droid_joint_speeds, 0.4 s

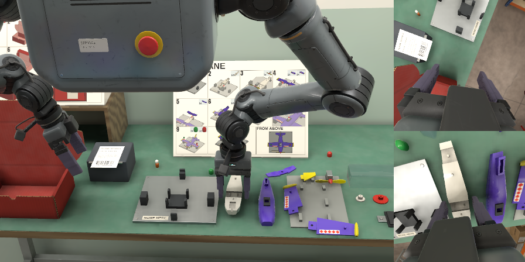R joints 19 38 -66 95 -59 -52 122, 275 -173 831, 0 0 -100, -4 -100 0, 60. L joints -28 50 -8 131 -70 -36 30, 207 225 983, 6 -34 -94, -99 -17 0, 94. Torso joints 628. Base. Camera -936 -234 1737, 86 11 -50, 9 -99 -5

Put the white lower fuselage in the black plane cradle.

[-0.01, -0.01, -0.02, -0.05, 0.08, 0.01, -0.07, 0.36, 0.00, 0.00, 0.00, 0.00, 0.00, 0.00, 0.00, 0.00, 0.000, 0.000, 0.000, 0.000]
